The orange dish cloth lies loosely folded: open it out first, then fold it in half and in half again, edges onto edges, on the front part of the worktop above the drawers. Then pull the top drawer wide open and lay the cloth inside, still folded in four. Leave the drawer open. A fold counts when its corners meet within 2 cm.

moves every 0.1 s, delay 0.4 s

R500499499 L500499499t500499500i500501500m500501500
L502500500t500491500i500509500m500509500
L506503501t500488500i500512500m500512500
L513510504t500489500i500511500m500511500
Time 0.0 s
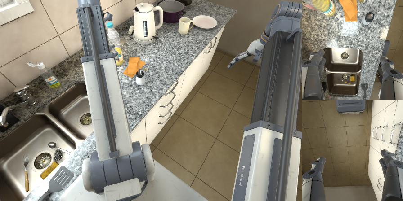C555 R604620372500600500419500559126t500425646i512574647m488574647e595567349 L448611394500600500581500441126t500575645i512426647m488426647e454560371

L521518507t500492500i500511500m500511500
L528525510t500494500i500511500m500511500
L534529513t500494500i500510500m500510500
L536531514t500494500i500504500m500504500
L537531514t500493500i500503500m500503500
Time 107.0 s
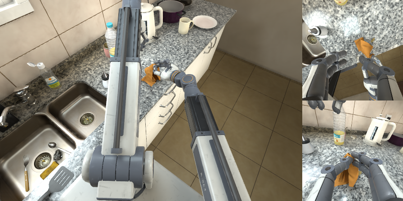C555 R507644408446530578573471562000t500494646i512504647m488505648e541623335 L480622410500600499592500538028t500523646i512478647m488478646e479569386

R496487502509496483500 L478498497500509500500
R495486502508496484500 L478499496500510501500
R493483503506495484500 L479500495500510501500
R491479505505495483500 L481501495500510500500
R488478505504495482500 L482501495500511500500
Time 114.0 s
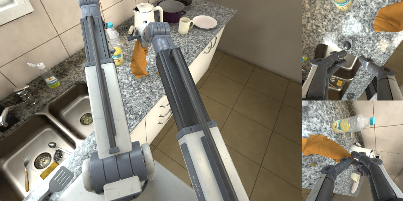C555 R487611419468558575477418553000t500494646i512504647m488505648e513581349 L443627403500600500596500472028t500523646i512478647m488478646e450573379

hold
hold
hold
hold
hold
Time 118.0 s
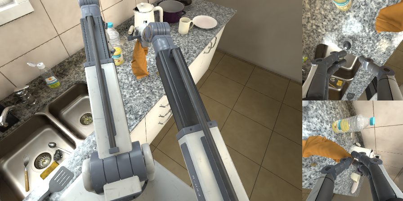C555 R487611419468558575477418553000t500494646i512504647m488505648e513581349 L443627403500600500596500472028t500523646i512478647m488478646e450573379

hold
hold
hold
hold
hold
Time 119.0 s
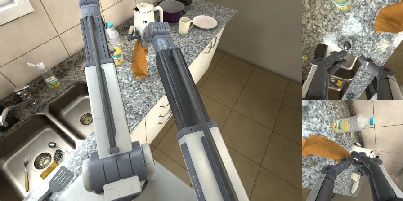C555 R487611419468558575477418553000t500494646i512504647m488505648e513581349 L443627403500600500596500472028t500523646i512478647m488478646e450573379

hold
hold
hold
hold
hold
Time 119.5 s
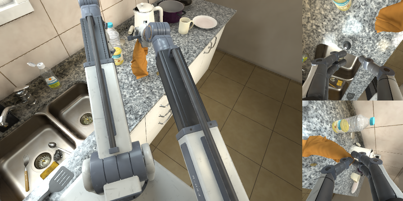C555 R487611419468558575477418553000t500494646i512504647m488505648e513581349 L443627403500600500596500472028t500523646i512478647m488478646e450573379

hold
hold
hold
hold
hold
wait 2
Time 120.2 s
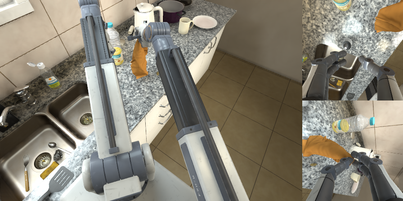C555 R487611419468558575477418553000t500494646i512504647m488505648e513581349 L443627403500600500596500472028t500523646i512478647m488478646e450573379

hold
hold
hold
hold
hold
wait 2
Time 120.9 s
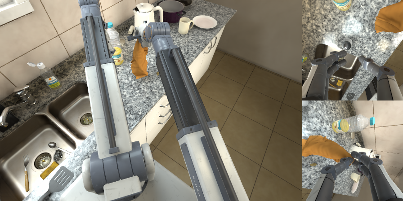C555 R487611419468558575477418553000t500494646i512504647m488505648e513581349 L443627403500600500596500472028t500523646i512478647m488478646e450573379

hold
hold
hold
hold
hold
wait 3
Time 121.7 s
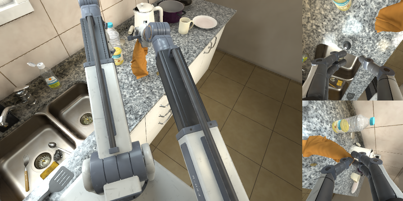C555 R487611419468558575477418553000t500494646i512504647m488505648e513581349 L443627403500600500596500472028t500523646i512478647m488478646e450573379

hold
hold
hold
hold
hold
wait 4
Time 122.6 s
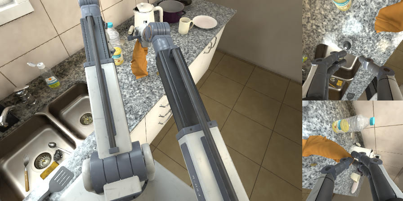C555 R487611419468558575477418553000t500494646i512504647m488505648e513581349 L443627403500600500596500472028t500523646i512478647m488478646e450573379

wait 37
R500499498500499500500 L501499499t500501500i500499500m500499500
R501498498500498499500 L502499498501501499500
R503498496501496498500 L503500497502502498500
R504497495501493496500 L503500496503503497500
R506497492501489494500 L504502495504504496500
R508497491501486492500 L505503494506506494500
R509497489500484491500 L507503493507507493500
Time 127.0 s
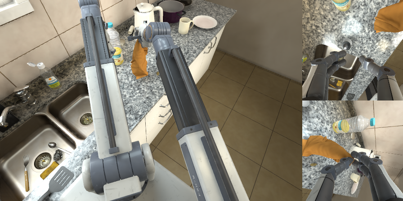C554 R483616428466558574475419552000t500494646i512504647m488505648e510586359 L440632412501600501596499471030t500524646i512477647m488477646e446578388

R509497488500483490500 L507503492507508493500
R509497489501483490500 L507504492507508493500
R509497489501483491500 L507504493507508493500
R509496489501483491500 L507504493507507492500
R510496488500483490500 L506503493507507492500
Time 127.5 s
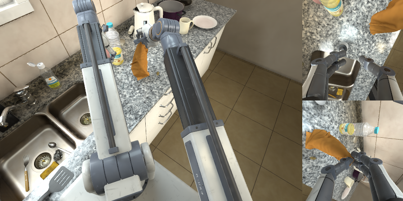C555 R490610414458563566452423543000t500494646i512504647m488505648e521578350 L447629400511599510592493461030t500524646i512477647m488477646e448576371

R509497488500483490500 L507504492507507493500
R508497489501483490500 L507504493507508493500
R509497489501483491500 L507504493507508493500
R509496489501482491500 L506504493507507492500
R508496489500482490500 L506504493507507492500
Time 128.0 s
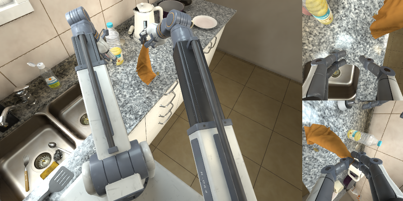C555 R494610409452569554432432527000t500494646i512504647m488505648e526575351 L450631398524595518585488449030t500524646i512477647m488477646e445580365

R508497489500483490500 L507505494507508493500
R508498489500483490500 L507505494507508493500
R508498489501483490500 L507505494506507493500
R507499490501484491500 L506505494506507493500
R506500491501485492500 L506505495507507493500
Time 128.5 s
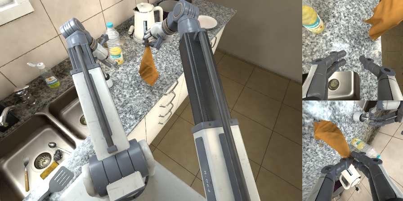C555 R498609404450577540417444502000t500494646i512504647m488505648e531570355 L453634395539589526576485437030t500524646i512477647m488477646e441585358

R505502493500488493500 L507506495508507492500
R504503495500492495500 L508508494509507491500
R502505495500495497500 L510511493510508490500
R502506495501496498500 L512514492512508489500
R502507496501496499500 L512515493513508488500
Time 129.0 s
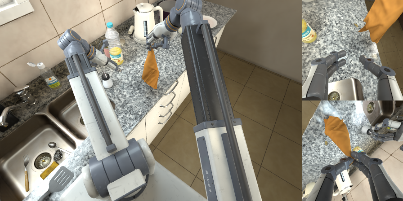C555 R502610399453584527412459477000t500494646i512504647m488505648e533566358 L457638393554579530564485425030t500524646i512477647m488477646e437594353

R502509497501496499500 L511515494513508488500
R502510497500497499500 L511515495513509488500
R501510497500497498500 L511515495513509488500
R501509497500497498500 L511514495512508489500
R500507498501497499500 L509513495510507491500
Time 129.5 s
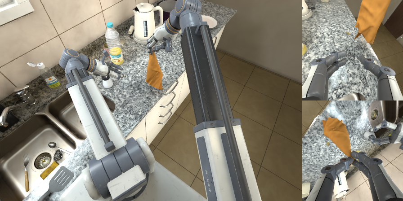C555 R502613397454586524413462469000t500494646i512504647m488505648e533569358 L463645391572560536551490414030t500524646i512477647m488477646e433608347

R501505498 L507509496507505493500
R501502498500499500500 L504505498504503496500
hold
L501499499
hold
